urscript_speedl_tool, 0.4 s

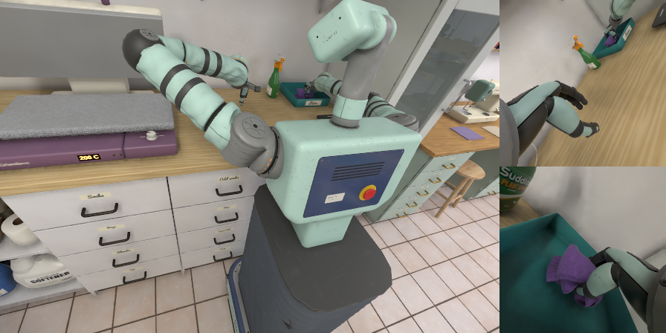R 390 518 1255, -3 95 31, -10 -31 95, 12, tips 13 27 104, 18 51 105, 4 52 106. L 24 405 866, 4 98 21, -16 21 -96, 38, tips 13 -14 104, 18 -64 105, 3 -65 106. Base. Camera 1133, 8 66 75, 99 -13 0

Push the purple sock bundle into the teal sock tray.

speedl(in_tool([-0.001, 0.000, -0.002, 0.00, 0.00, 0.00]), a=5) # right
rq_move(97) # right
set_thumb([0.000, -0.061, 0.003]) # right
set_index([-0.001, 0.064, 0.004]) # right
set_middle([0.000, 0.051, 0.002]) # right
speedl(in_tool([0.000, 0.000, 0.000, 0.00, 0.00, 0.00]), a=5) # left
rq_move(135) # left
set_thumb([0.000, 0.000, 0.000]) # left
set_index([0.000, 0.000, 0.000]) # left
set_middle([0.000, 0.000, 0.000]) # left
set_base([0.000, 0.000, 0.000])
